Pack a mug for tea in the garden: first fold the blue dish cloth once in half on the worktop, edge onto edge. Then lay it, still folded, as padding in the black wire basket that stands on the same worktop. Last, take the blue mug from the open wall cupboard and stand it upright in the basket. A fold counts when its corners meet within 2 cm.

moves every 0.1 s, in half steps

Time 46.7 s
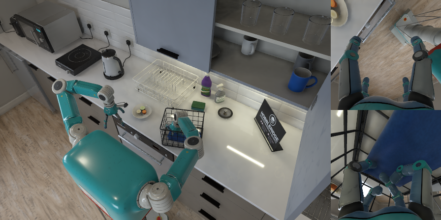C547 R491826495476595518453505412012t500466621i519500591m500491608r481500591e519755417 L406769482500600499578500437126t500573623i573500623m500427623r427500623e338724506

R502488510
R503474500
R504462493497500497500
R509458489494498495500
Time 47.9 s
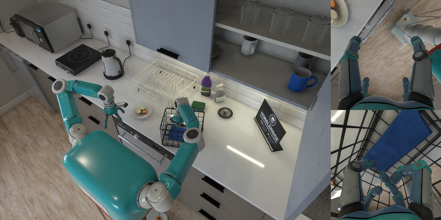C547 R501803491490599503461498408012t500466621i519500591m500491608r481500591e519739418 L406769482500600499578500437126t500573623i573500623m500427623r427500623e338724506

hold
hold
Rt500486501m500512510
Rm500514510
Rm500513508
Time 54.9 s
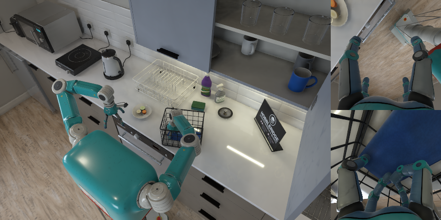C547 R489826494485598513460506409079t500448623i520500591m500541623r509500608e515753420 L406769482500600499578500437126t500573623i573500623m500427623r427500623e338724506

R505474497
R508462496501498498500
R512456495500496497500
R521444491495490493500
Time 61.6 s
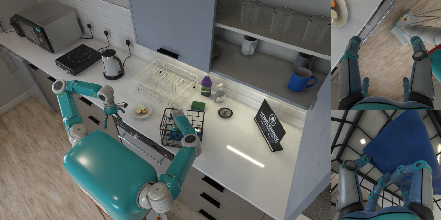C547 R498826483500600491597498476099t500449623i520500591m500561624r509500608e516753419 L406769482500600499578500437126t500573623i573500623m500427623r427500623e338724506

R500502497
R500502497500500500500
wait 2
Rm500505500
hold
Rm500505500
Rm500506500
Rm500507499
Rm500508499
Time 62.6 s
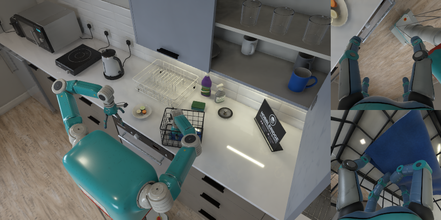C547 R498826483500600491597498476102t500449623i520500591m500564625r509500608e516753419 L406769482500600499578500437126t500573623i573500623m500427623r427500623e338724506

Rm500508498
Rm500508498
Rm500508498
hold
hold
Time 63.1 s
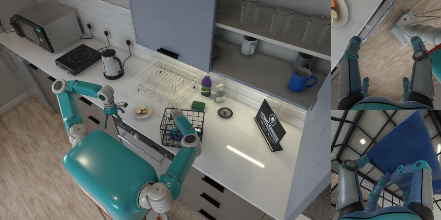C547 R498826483500600491597498476110t500449623i520500591m500572623r509500608e516753419 L406769482500600499578500437126t500573623i573500623m500427623r427500623e338724506

hold
R500486500
R500472500
R502462504
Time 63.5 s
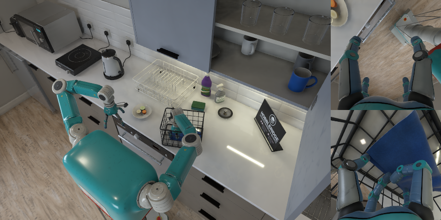C547 R499824483500600491597498476114t500448623i520500591m500574623r509500608e517752419 L406769482500600499578500437126t500573623i573500623m500427623r427500623e338724506

R503458505501500498500
R508444512506502500500
R510430519508504499500
R515422523510506501500
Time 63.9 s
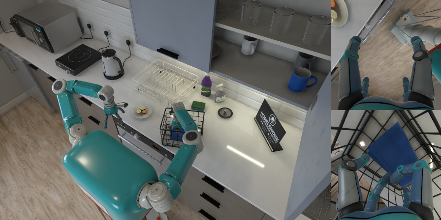C547 R501811486500600495597499474114t500448623i520500591m500575623r509500608e518745419 L406769482500600499578500437126t500573623i573500623m500427623r427500623e338724506

R516418521508512499500
R513418516506528500500
R509422511506542500500
R507430504503554500500
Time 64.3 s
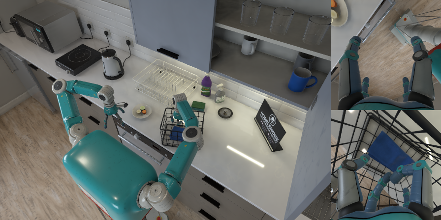C547 R504794490500600500588500452114t500448623i520500591m500575623r509500608e517737419 L406769482500600499578500437126t500573623i573500623m500427623r427500623e338724506

R504438498500560500500
R503450497500562500500
R501458498502562501500
R501470498500562503500
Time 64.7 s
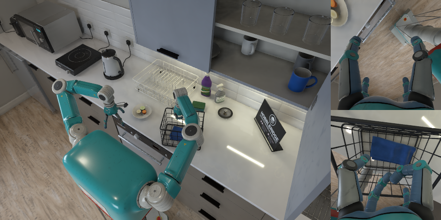C547 R504785490499600500557501418114t500448623i520500591m500575623r509500608e517731418 L406769482500600499578500437126t500573623i573500623m500427623r427500623e338724506

R500478500499560504500
R500482500499560504500
R498482499499562504500
R500484497497562503500
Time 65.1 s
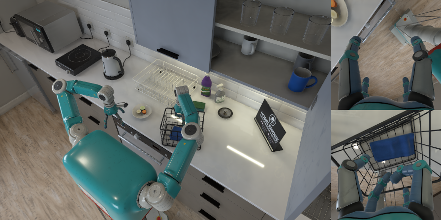C547 R505781490496600500515501401114t500448623i520500591m500575623r509500608e517729418 L406769482500600499578500437126t500573623i573500623m500427623r427500623e338724506

R498484499497560503500
R498484499499560504500
R498484499499556504500
R498486499500544503500
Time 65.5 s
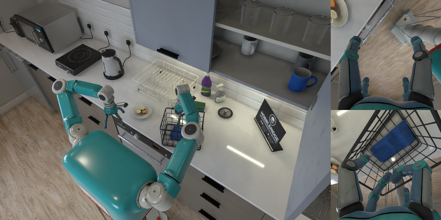C547 R504778490493600501474499404114t500448623i520500591m500575623r509500608e517727417 L406769482500600499578500437126t500573623i573500623m500427623r427500623e338724506

R498490499499530502500
R498494499500514500500
R498496499500504500500
hold
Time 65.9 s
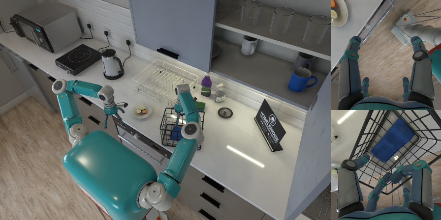C547 R504778490493600501464499407114t500448623i520500591m500575623r509500608e517726417 L406769482500600499578500437126t500573623i573500623m500427623r427500623e338724506

hold
Rt500510503m500485502r492500497
Rt500531505m500459492r475500485
Rt500549500m500448469r474500484
Rt500541497r481500490
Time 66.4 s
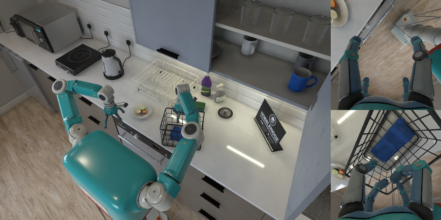C547 R504778490493600501464499407068t500466628i520500591m500547622r497500599e517726417 L406769482500600499578500437126t500573623i573500623m500427623r427500623e338724506

Rr491500497
Rr496500498
Rt500504498m500499496r496500499
Rt500501499r497500499
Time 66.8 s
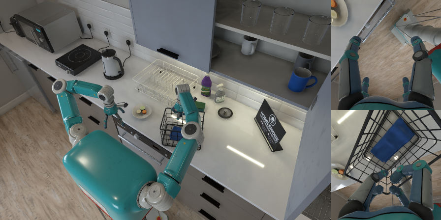C547 R504778490493600501464499407007t500499624i520500591m500520592r483500591e517726417 L406769482500600499578500437126t500573623i573500623m500427623r427500623e338724506

hold
Rt500503497m500493502
Rt500492501
Rt500484504m500493502
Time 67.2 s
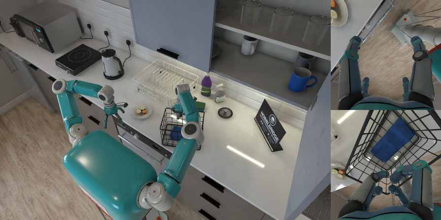C547 R504778490493600501464499407002t500500622i520500591m500516593r481500591e517726417 L406769482500600499578500437126t500573623i573500623m500427623r427500623e338724506

Rt500485503m500494503
Rt500485502m500496503
Rt500485501m500498504
Rt500485500m500500505
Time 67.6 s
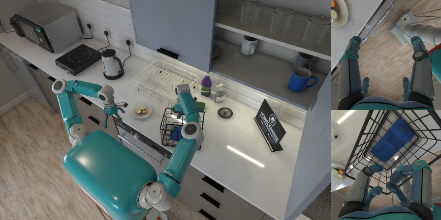C547 R504778490493600501464499407018t500480626i520500591m500510597r481500591e517726417 L406769482500600499578500437126t500573623i573500623m500427623r427500623e338724506

Rt500487499m500501505
Rt500493498m500501505
Rt500499498m500502505
Rt500503497m500502505
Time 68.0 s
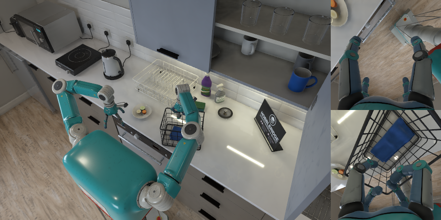C547 R504778490493600501464499407030t500468624i520500591m500512603r481500591e517726417 L406769482500600499578500437126t500573623i573500623m500427623r427500623e338724506

Rt500505497m500502505
Rt500505497m500502505
R500498497500498500500t500504497m500503505
R503504497501486498500m500503505
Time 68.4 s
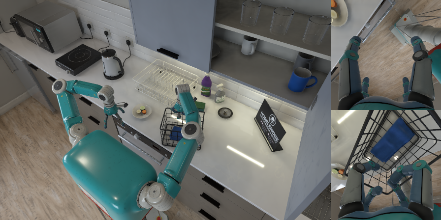C547 R504778490493600501465499406027t500474620i520500591m500515609r481500591e517726417 L406769482500600499578500437126t500573623i573500623m500427623r427500623e338724506

R503510497503470497500t500501499m500503505
R505516497503454497500m500504505
R505520497503444497500t500499501m500504505
R507522495502440494500m500504505
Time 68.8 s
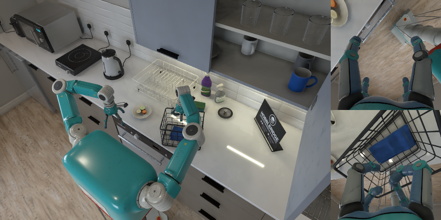C547 R506782490495600501495501400031t500475620i520500591m500519616r481500591e518728417 L406769482500600499578500437126t500573623i573500623m500427623r427500623e338724506

R505522494502438494500t500498501m500505504
R505522494504438495500t500499501m500505504
R507524495504438495500t500499501m500505504
R507524495502438494500m500505504
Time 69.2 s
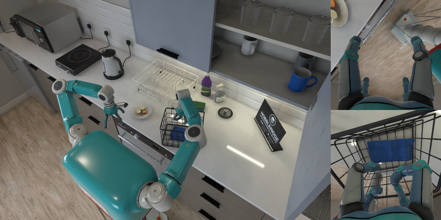C547 R507787489498600502540503408038t500474621i520500591m500525621r481500591e521731416 L406769482500600499578500437126t500573623i573500623m500427623r427500623e338724506

R507522495502438494500
R507522495504440495500
R507522495504440495500
R507522495504438495500
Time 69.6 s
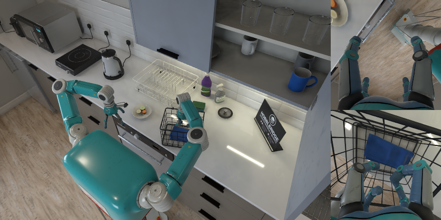C547 R509792488500600504576502435042t500473621i520500591m500528623r481500591e523734414 L406769482500600499578500437126t500573623i573500623m500427623r427500623e338724506

R505526497502438494500
R508538496502446494500
R510552498503456497500
R513566498501474498500
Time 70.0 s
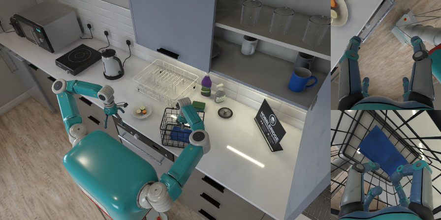C547 R511801488501600507595501470042t500473621i520500591m500528623r481500591e526739413 L406769482500600499578500437126t500573623i573500623m500427623r427500623e338724506

R511572499
R512572502
R509568502
R507554501
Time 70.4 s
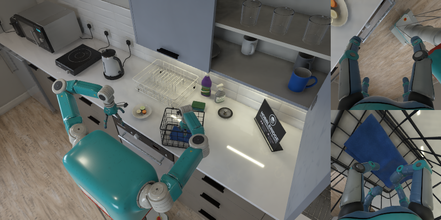C547 R513817488501600506597500474042t500473621i520500591m500528623r481500591e525748414 L406769482500600499578500437126t500573623i573500623m500427623r427500623e338724506

R503536500
R500526500
R497524500
R490518502
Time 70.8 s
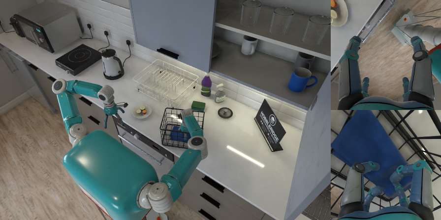C547 R514824488501600507597500474042t500473621i520500591m500528623r481500591e523753415 L406769482500600499578500437126t500573623i573500623m500427623r427500623e338724506

R480508504
R474502506
R468498507
R472490505
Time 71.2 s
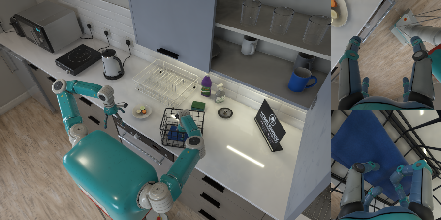C547 R509826490502600507597500474042t500474621i520500591m500528623r481500591e520754417 L406769482500600499578500437126t500573623i573500623m500427623r427500623e338724506

R485482503
R503472497
R519468493
R539478488
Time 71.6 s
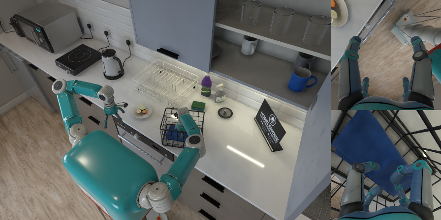C547 R509821490501600507597500474042t500473621i520500591m500528623r481500591e521751416 L406769482500600499578500437126t500573623i573500623m500427623r427500623e338724506

R553490484
R550496485
R537498487
R519498493
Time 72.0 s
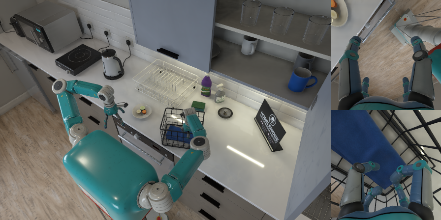C547 R519820487501600507597500474042t500473621i520500591m500528623r481500591e526750413 L406769482500600499578500437126t500573623i573500623m500427623r427500623e338724506

hold
hold
hold
R491476498497500500500
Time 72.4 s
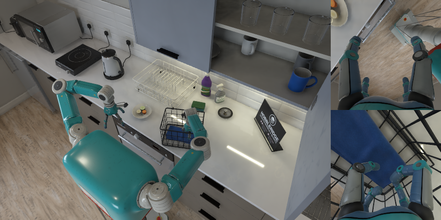C547 R520820487501600507597500474042t500473621i520500591m500528623r481500591e527750413 L406769482500600499578500437126t500573623i573500623m500427623r427500623e338724506

R484452500496502502500
R475432502494504500500
R470422501493508502500
R469424503493522502500
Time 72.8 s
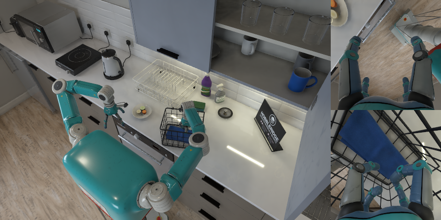C547 R514806487500600502595500469042t500473621i520500591m500528623r481500591e525744414 L406769482500600499578500437126t500573623i573500623m500427623r427500623e338724506

R475434502495540503500
R479450503496552505500
R483466501497560503500
R486472501497562503500e489476504
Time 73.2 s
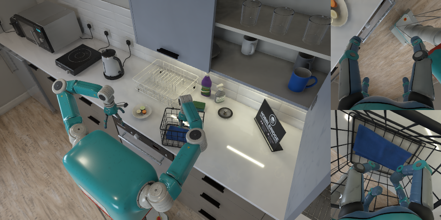C547 R510797488498600499576501435042t500473621i520500591m500528623r481500591e522738416 L406769482500600499578500437126t500573623i573500623m500427623r427500623e338724506

R487472502497562503500e489480504
R486472504499562502500
R486474501499562502500
R486472501500562503500
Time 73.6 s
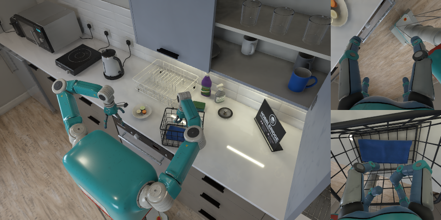C547 R508791489496600499539501408042t500473621i520500591m500528623r481500591e520734417 L406769482500600499578500437126t500573623i573500623m500427623r427500623e338724506

R487472502500562503500
R486472501497562503500
R486474501497562503500
R486474501499562502500
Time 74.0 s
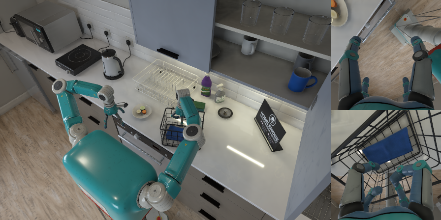C547 R505786490494600500494500400042t500473621i520500591m500528623r481500591e518731417 L406769482500600499578500437126t500573623i573500623m500427623r427500623e338724506

R489474501499558502500
R492478501499544502500
R493486499500530503500
R496492499500516500500
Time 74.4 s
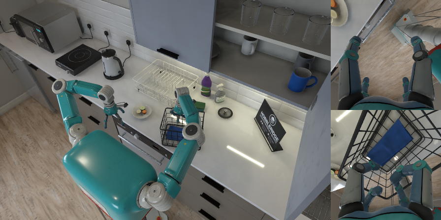C547 R503783490493600502465499406042t500473621i520500591m500528623r481500591e518728417 L406769482500600499578500437126t500573623i573500623m500427623r427500623e338724506

hold
R498498499500500500500
R498498499
hold
Rt500495502i503500509m500506501r497500509
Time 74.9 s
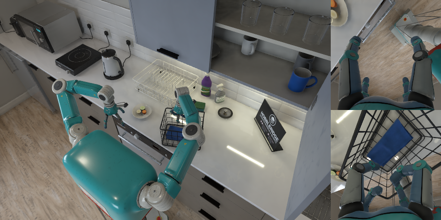C547 R503783490493600502464499407042t500473621i520500591m500529623r481500591e518728417 L406769482500600499578500437126t500573623i573500623m500427623r427500623e338724506

Rt500481505i517500526m500519503r483500526
Rt500466504i539500532m500535502r461500532
Rt500461500i547500522m500537499r453500522
Ri535500508m500525497r465500508
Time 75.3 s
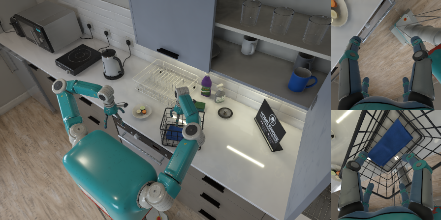C547 R503783490493600502464499407114t500436626i560500625m500563626r440500625e518728417 L406769482500600499578500437126t500573623i573500623m500427623r427500623e338724506

Rm500514496
Rt500495498i508500499r491500499
Rr495500499
L498496499
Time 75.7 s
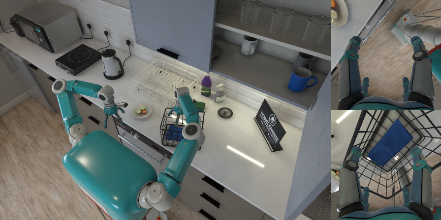C547 R503783490493600502464499407126t500428623i572500624m500572623r427500623e518728417 L406769482500600499578500437126t500573623i573500623m500427623r427500623e338724506

R498490499m500501500 L498490499
R498478499e500482500 L498478499e505500507
R498464499e500468500 L498466499e507492511
R498454499e500458500 L498456499e506478508
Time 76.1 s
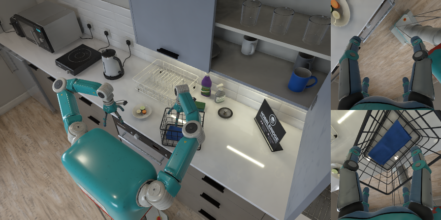C547 R503777490493600502464499407126t500427623i573500624m500573623r427500623e518724417 L406764482500600499578500437126t500573623i573500623m500427623r427500623e339723507

R498448499e497456500 L500448497e508472506
R498444499e497454500 L500444497e508470506
R498446499e498456499 L498446499e506468505
R500452497e500458500 L498452499e505468504
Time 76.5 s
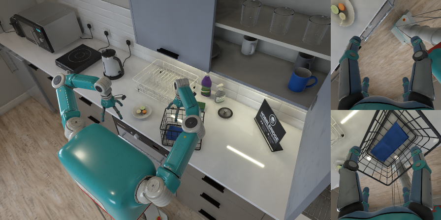C547 R503768490493600502464499407126t500427623i573500624m500573623r427500623e517715417 L406754482500600499578500437126t500573623i573500623m500427623r427500623e340716509

R500458497e500462500 L498458499e505470504
R500458497e500462500 L498460499e505470504
R498458499e500462500 L498458499e505470504
R498454499e500460500 L498454499e505468504
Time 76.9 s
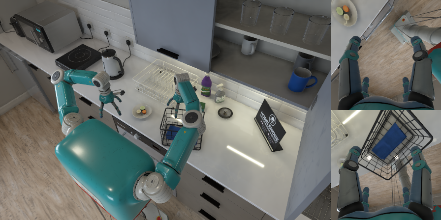C547 R503758490493600502464499407126t500427623i573500624m500573623r427500623e517706417 L406744482500600499578500437126t500573623i573500623m500427623r427500623e341710509

R498454499e500458500 L500454497e505466504
R498456499e500458500 L500456497e505468504
R498456499e500460500 L498456499e505470504
R498456499e500460500 L498458499e505472504
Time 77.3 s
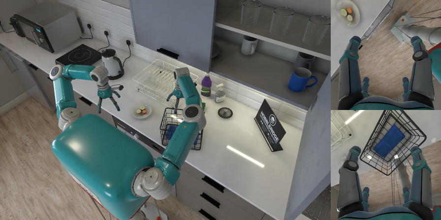C547 R503749490493600502464499407126t500427623i573500624m500573623r427500623e517697417 L406735482500600499578500437126t500573623i573500623m500427623r427500623e342703510

R498462499e502464501 L498464499e505474504
R498476499e503474500 L497476497e505486504
Le503500503
hold
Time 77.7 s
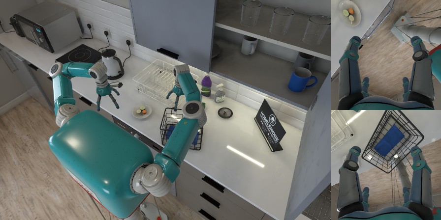C547 R503745490493600502464499407126t500427623i573500624m500573623r427500623e518692417 L406732482500600499578500437126t500573623i573500623m500427623r427500623e343700511

hold
R498492499
L500496497
E499497
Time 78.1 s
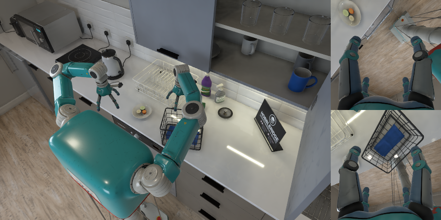C547 R503745490493600502464499407126t500427623i573500624m500573623r427500623e517692417 L406731482500600499578500437126t500573623i573500623m500427623r427500623e343700511

E492479
E482450
E471422
E467410
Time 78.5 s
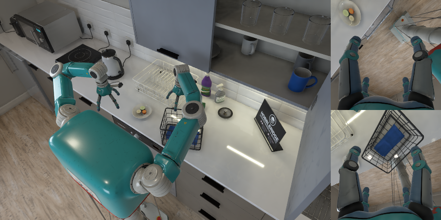C547 R503745490493600502464499407126t500427623i573500624m500573623r427500623e517692417 L406731482500600499578500437126t500573623i573500623m500427623r427500623e343700511

E470421
E481449
hold
hold
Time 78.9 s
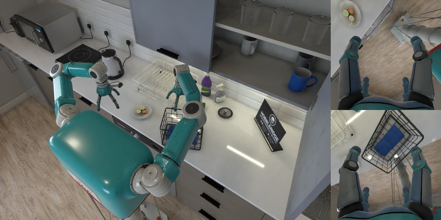C547 R503745490493600502464499407126t500427623i573500624m500573623r427500623e517692417 L406731482500600499578500437126t500573623i573500623m500427623r427500623e343700511

hold
hold
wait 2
R515484486505504496500t500506500i495500500m500495500r505500500
R534470471510508492500t500513500i488500500m500488500r512500500
